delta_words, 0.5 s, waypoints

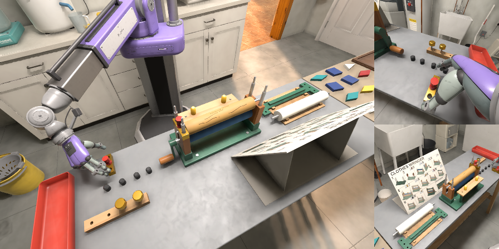R -342 530 303, 42 89 19, 42 0 -91, 93, tips 15 -10 122, 24 104 119, 6 105 123, -9 32 78, -18 32 70. Base. Camera 586, -6 76 65, 100 7 0

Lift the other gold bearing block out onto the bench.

R right 13 up 75 away 1 tipaway 0t500500500i500500500m500500500r500500499l500500501
